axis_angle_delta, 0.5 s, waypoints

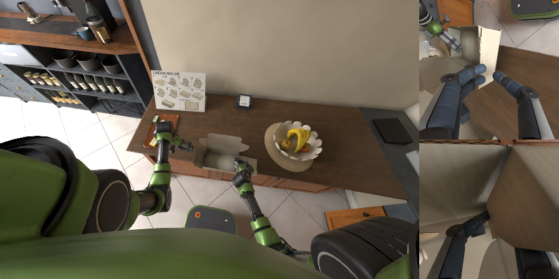R 497 -112 26, 70 31 -65, -25 95 19, 0, tips 0 -5 144, 12 8 146, -12 9 147. L 481 210 109, 0 -71 -71, 0 71 -71, 11, tips 0 15 145, 12 -13 147, -12 -13 146. Base. Camera 99 13 924, 50 9 -86, 18 -98 0

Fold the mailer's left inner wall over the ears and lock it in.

right position: 0.0 0.0 -0.1; rotation: -0.54 -0.39 0.75 0.2; thumb: 0.0 2.6 -1.6; index: 0.0 -2.5 -1.4; middle: 0.0 -2.5 -1.5
left position: -0.2 -1.9 -6.9; rotation: -1.00 -0.01 0.01 18.7; gripper: 1.1; thumb: 0.0 0.0 0.0; index: 0.0 -0.1 0.0; middle: 0.0 0.0 0.0
base: 0.0 0.0 0.0
